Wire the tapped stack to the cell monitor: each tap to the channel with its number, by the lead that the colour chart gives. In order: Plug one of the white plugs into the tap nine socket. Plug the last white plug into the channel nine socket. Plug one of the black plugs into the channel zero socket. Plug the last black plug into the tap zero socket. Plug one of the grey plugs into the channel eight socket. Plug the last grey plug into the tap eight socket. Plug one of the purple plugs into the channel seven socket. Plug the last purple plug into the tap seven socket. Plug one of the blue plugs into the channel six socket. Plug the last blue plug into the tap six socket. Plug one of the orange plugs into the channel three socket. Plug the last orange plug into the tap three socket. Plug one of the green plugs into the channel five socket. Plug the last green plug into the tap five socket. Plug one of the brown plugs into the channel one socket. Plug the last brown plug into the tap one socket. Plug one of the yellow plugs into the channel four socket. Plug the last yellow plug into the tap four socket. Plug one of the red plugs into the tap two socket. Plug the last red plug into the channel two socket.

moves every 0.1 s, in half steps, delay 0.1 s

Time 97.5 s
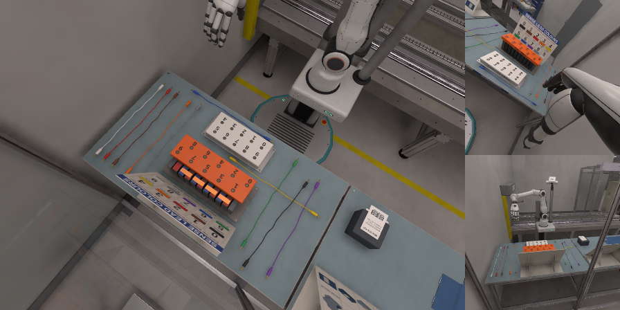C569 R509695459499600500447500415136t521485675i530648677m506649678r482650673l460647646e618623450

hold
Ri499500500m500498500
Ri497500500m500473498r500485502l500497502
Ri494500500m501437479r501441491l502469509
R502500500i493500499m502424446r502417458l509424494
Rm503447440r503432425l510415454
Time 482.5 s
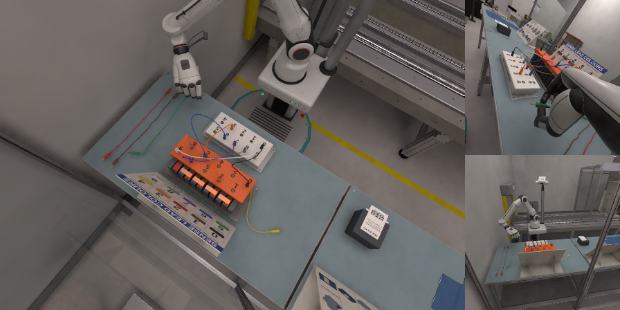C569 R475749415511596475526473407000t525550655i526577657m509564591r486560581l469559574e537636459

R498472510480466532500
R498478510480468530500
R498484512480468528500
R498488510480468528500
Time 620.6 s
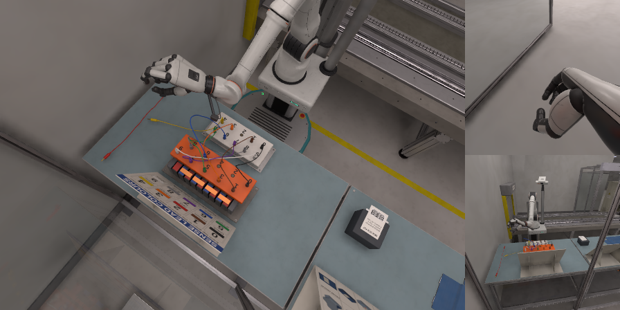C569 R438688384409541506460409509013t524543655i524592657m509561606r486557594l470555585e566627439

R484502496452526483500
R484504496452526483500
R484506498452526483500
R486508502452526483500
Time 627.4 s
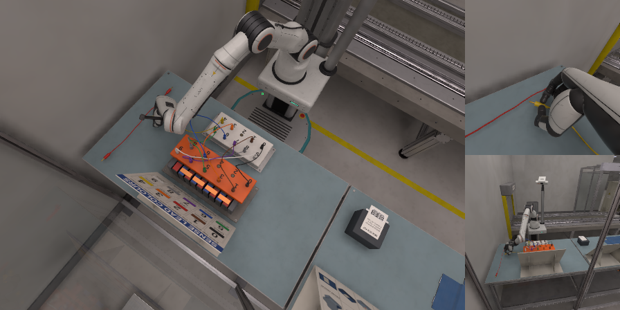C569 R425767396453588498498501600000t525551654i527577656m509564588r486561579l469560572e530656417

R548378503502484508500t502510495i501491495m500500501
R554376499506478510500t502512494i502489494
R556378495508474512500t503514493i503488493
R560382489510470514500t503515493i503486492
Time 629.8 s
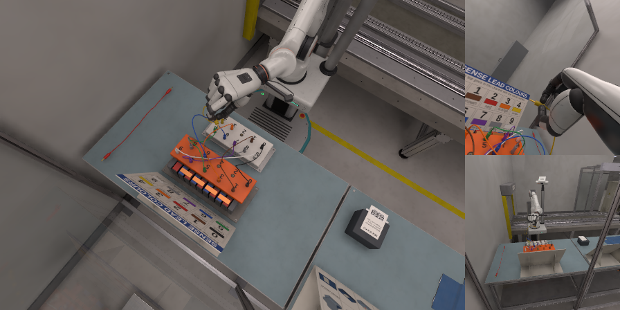C569 R495686350441571461443429459000t524551655i528577657m509564589r486561579l469560572e595625477

R516532464534468526500
R514534466534468528500
R512538468534470530500t507518491
R510540470534472532500
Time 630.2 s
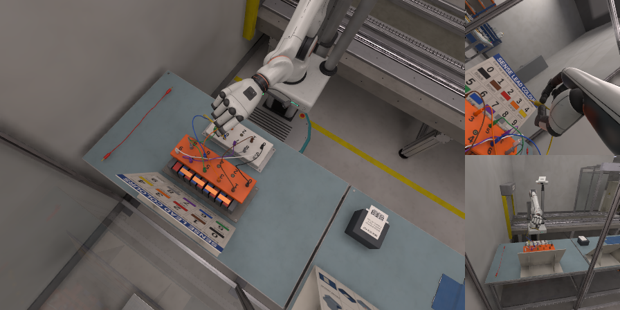C569 R499693343434567466471436429000t524551654i528577657m509564589r486561579l469560572e592623472

R508544472534472532500
R506546474532470534500
R504550474532470534500
R502554474532472534500
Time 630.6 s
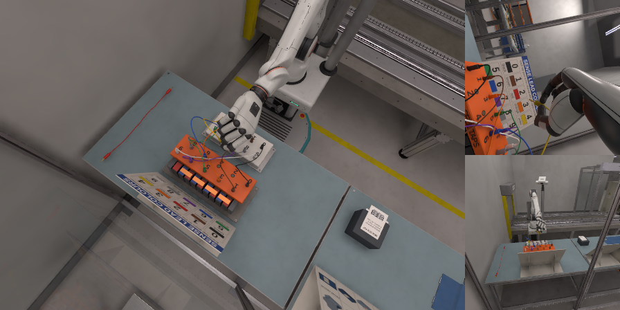C569 R501703336424556468506457410000t525551655i528577657m509564589r486561579l469560572e587622463

R500558476530472532500
R496562480530470532500
R494562484528472528500
R492560486524476522500
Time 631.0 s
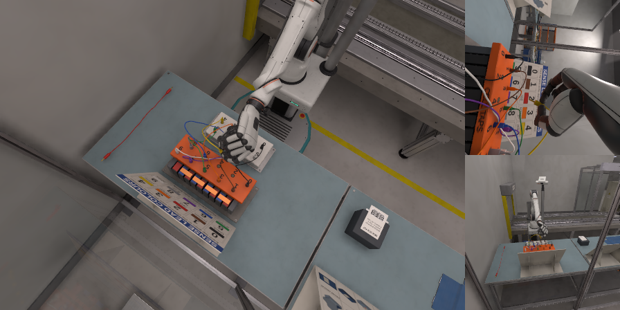C569 R501713331418545464530480407000t525551655i528577657m509564589r486561579l469560572e582622455

R492550490518482514500
R494538494512490508500
R496520498506496502500
R498508500t507517492i501485491
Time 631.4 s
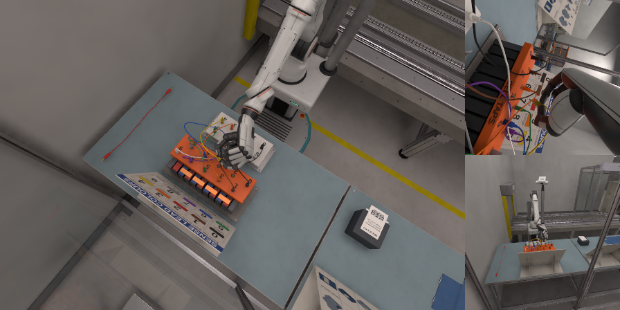C569 R499725328417540460543499410000t525551655i528577657m509564589r486561579l469560572e576624446

R500500502t506514493i500488492m500500499
Rt505510496i500491495r499501499
Rt503509496i501493496
Rr500501500
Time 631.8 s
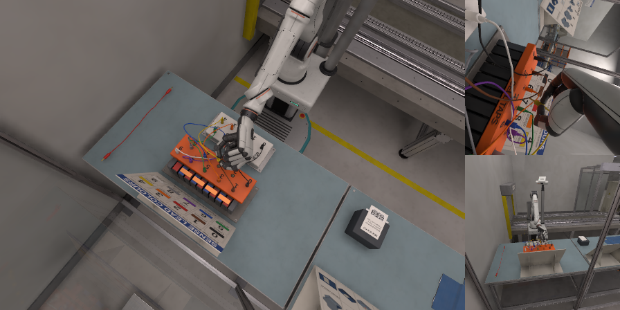C569 R499725328418540460544499410000t527551655i526577657m509564588r485561579l469560572e576624446

hold
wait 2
R498498502
hold
hold
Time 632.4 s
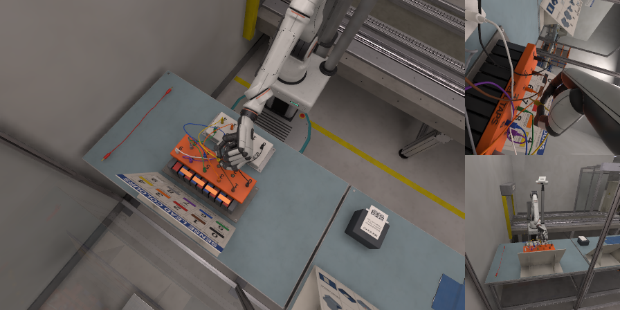C569 R499725328418540460544499410000t527551655i527577657m509564588r486562579l469560572e576624446

hold
R500492502500498504500
R500484502500498508500
R500480502500498512500
R500478500500498518500
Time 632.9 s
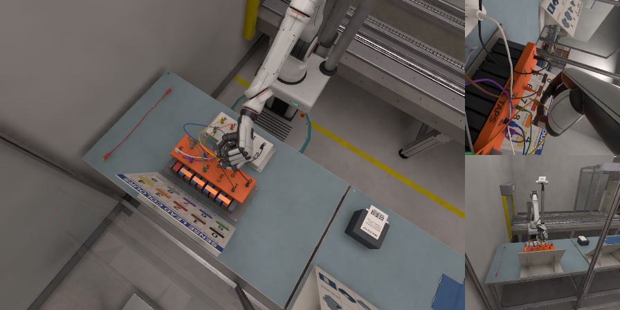C569 R499723328417537459545501410000t527551655i527577657m509564588r486562579l469560572e577623447

R500482500498496524500
R500486500498496524500
R498492502498496520500t502510495i501492496m500500501
R500494502498498512500i501493496
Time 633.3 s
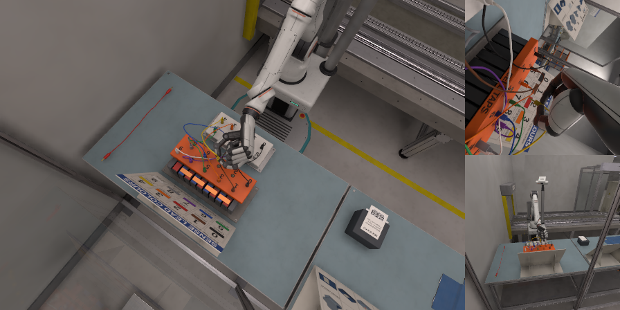C569 R498719328413525457546507411000t527551655i527577657m509564588r486562579l469560572e577623447

R500498502500500506500
hold
Rt501509496
hold
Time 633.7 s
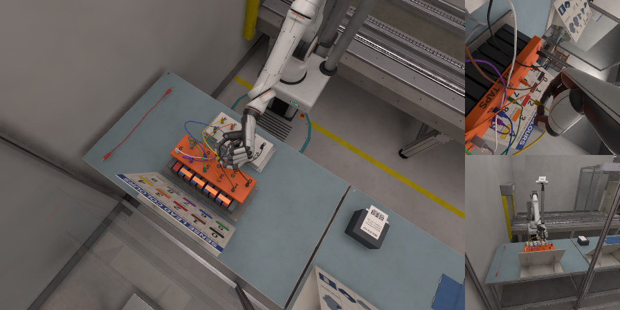C569 R498718328412519456546509412000t526551655i526577657m509564589r486562579l469560572e577624446

hold
R498506502
R498516502
R496524502500500502500
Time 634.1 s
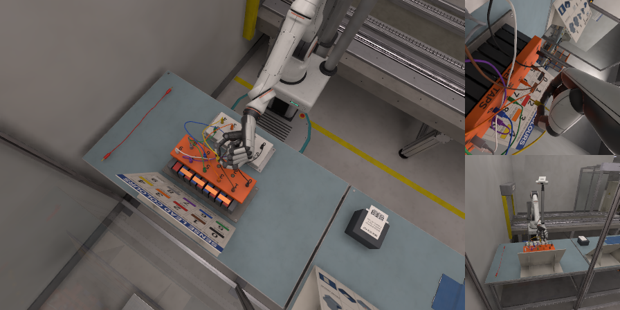C569 R498719328412520456546509412000t526551655i526577657m509564589r486562579l469560572e576624444

R494530502
R496532502
R498534502
R502532502
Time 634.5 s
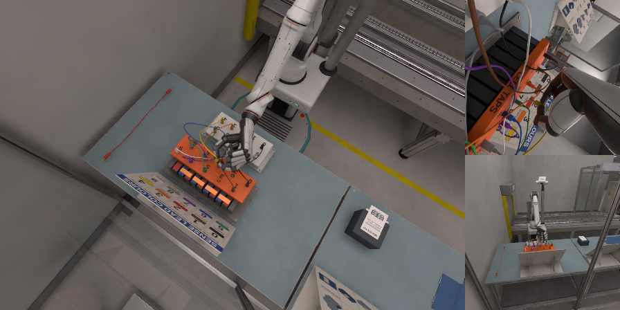C569 R497725328412519456546510412000t526551655i526577657m509564589r486562579l469560572e573625440

R504526502t500509496i502491496
R508518504t500511495i502490494
R512510504t500509496i502491495
R516504504502498500500
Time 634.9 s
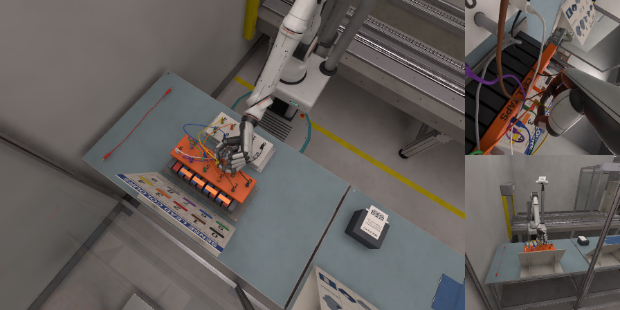C569 R498731328412519456546510412000t525551655i527577657m509564589r486562579l469560572e570627436

R518502504
R516500504500500500500i501491495
R514498502
hold
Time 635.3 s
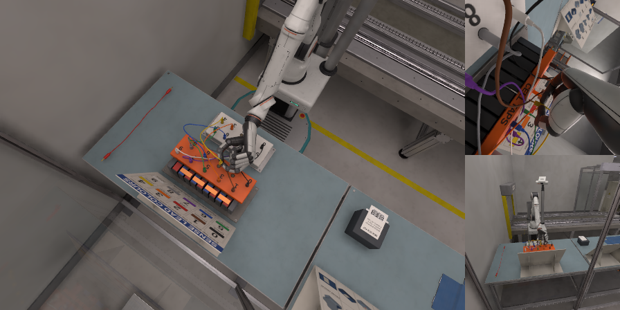C569 R501732329412519456546510412000t525551655i527577657m509564589r486562579l469560572e571626436

R500496502
R490494502
R484490500
R484490500
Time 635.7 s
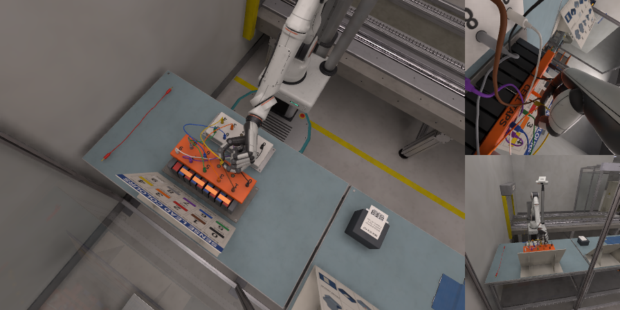C569 R502732328412519456546510412000t525551655i526577657m509564589r486562579l469560572e572626436

R488492500
hold
R498498502
hold
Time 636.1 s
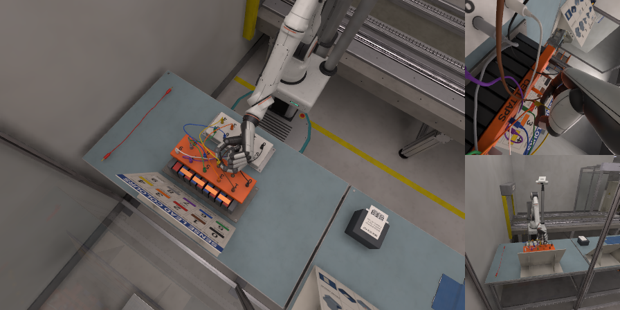C569 R499730328412519456546510412000t525551655i526577657m509564589r486562579l469560572e571626437

hold
R500500502
R500504502
R500508502
R500510502
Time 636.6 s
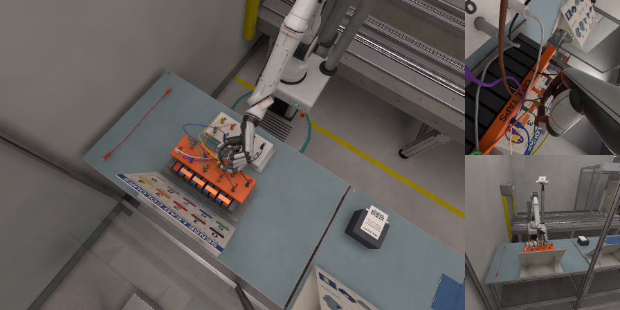C569 R499731328412519456546510412000t525551655i526577657m509564589r486562579l469560572e571626436

R500510502
R500512502
R500510502
R500508502
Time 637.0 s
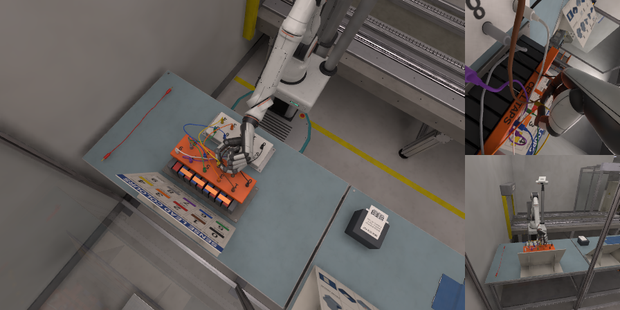C569 R499734328412519456547510412000t524551655i526577657m509564589r486562579l469560572e569627434

Rt501511495i502489494
Rt502513494i502488493
R500506504t503515493i503486492
Rt503516493i503484491
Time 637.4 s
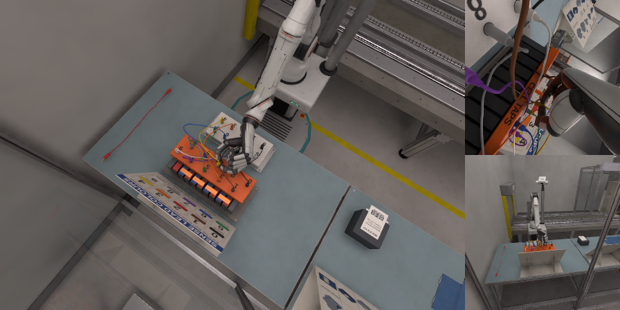C569 R499734328412519456547510412000t523551655i527577657m509564589r486562579l469560572e569627433

R500504504t503517492i503483490
R498500504t503514493i499485491
R500490504t503513494i497488493
R500482502t503510495i500490494m500500499
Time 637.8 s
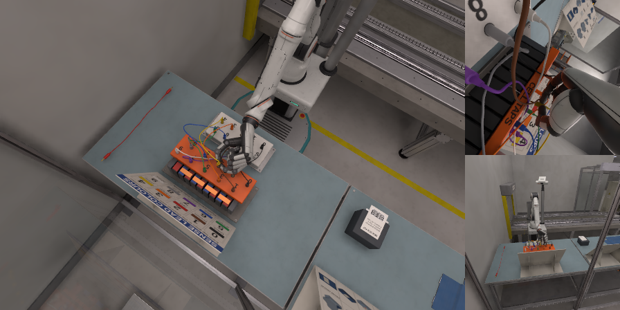C569 R499734328412519456546510412000t523552655i528577658m509564589r486562579l469560572e569627434

R500480502t502506497i500493496
R500478502t502505498i501494497m500500501l501499501
R500478502i501495497m500499502r500499501l501499502
R500478500m500499503r500499502
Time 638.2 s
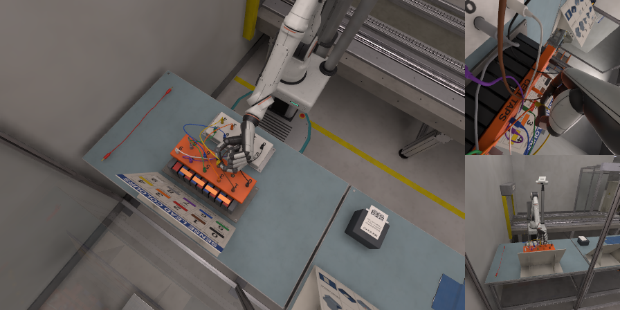C569 R499730328412519456546510412000t523551655i526577658m509564589r486562579l469559572e571626437

R500480500m500499503r500499503l501499502
R500486502t501505498r500499502l501499502
R500490502m500500502
R500494502m500500502r500499501l501500501
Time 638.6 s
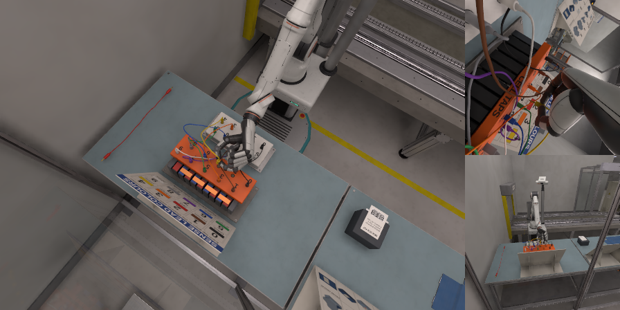C569 R499726328412519456546510412000t523551655i526577658m509563592r486560582l469558575e573625440

hold
hold
hold
R500504502500500496500
R500508504498500490500
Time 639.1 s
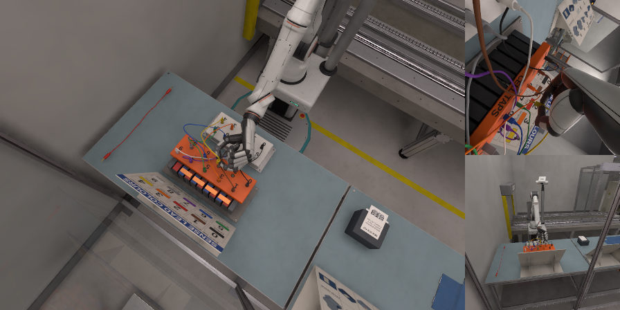C569 R499726328412519456547510412000t523551655i526577658m509563594r486559583l470558575e573625440

R500516504498500482500
R500522502498500476500
R498522502498500484500
R498520502498500494500i501495498m500500501r499500501l500500501
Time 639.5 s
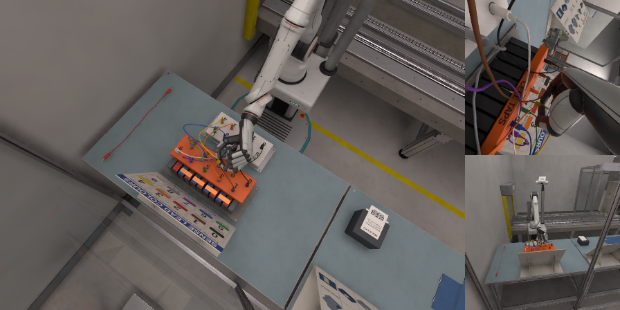C569 R499731328416530456547503412000t523551655i526577658m509563594r486559583l470558575e572625440

R500516502
R502514502
R502510502
R500508502
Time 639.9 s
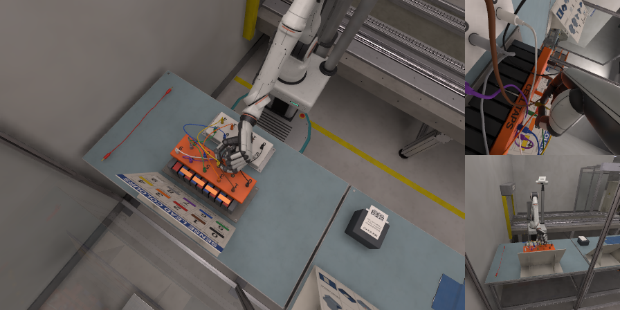C569 R499735328416531455547502412000t523551655i526577658m509563595r485559584l469558576e570626437

hold
R500502502
hold
Rt502505498
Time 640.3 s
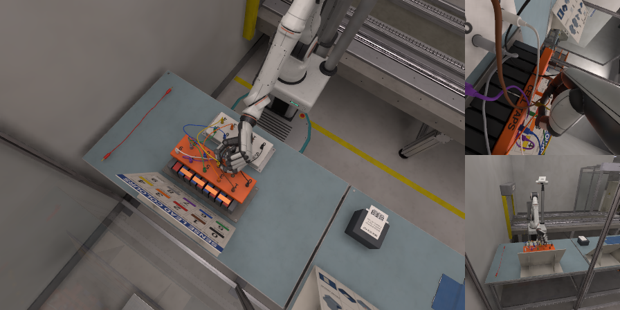C569 R499735328416531455547502412000t523551655i526577658m509563595r485559584l469558576e569627436

R500502502t502507497i501493496m500500499r500500499
R500506502t503511495i502489494l501500499
R500512504t503517492i503484490m500500498r500501498
R500516504t504520490i504481488m500501497r500501497l500501498
